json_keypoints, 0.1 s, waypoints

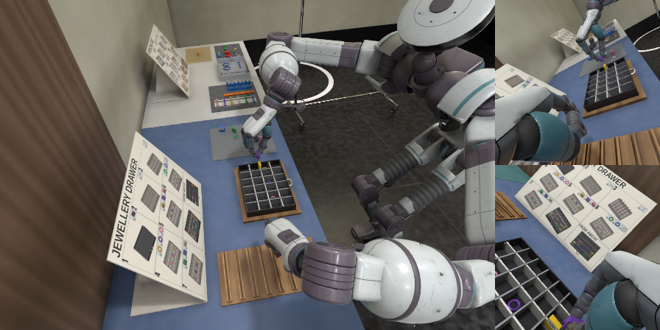R 744 -34 83, 3 1 -100, 98 21 3, 0, tips 22 44 153, 24 69 155, 9 55 79. L 815 373 93, 5 -20 -98, -25 95 -20, 0, tips 45 -96 117, 40 -136 150, 7 -50 80. Base. Camera 966 719 742, -17 -71 -68, -96 28 -5
{"right": {"points": [740.2, -34.9, 202.7, 734.4, -36.0, 82.4, 754.0, -31.8, 83.1], "thumb": [21.5, 44.4, 152.6], "index": [24.5, 68.6, 154.9], "middle": [9.0, 54.9, 79.3]}, "left": {"points": [809.4, 396.4, 210.2, 812.9, 382.3, 90.6, 817.9, 363.4, 94.7], "thumb": [44.6, -96.1, 116.6], "index": [40.3, -136.5, 150.0], "middle": [7.3, -49.7, 80.0]}, "base": [0.0, 0.0, 0.000]}

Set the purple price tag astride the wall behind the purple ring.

{"right": {"points": [741.2, -1.5, 201.6, 736.5, -2.2, 81.3, 756.6, -1.6, 82.2], "thumb": [22.4, 52.5, 150.3], "index": [26.4, 60.1, 152.1], "middle": [9.0, 54.9, 79.1]}, "left": {"points": [809.6, 395.3, 209.6, 812.9, 382.4, 89.9, 817.8, 363.4, 93.8], "thumb": [45.0, -96.8, 117.4], "index": [39.8, -135.6, 150.1], "middle": [7.2, -49.7, 80.6]}, "base": [0.5, -0.2, 0.000]}
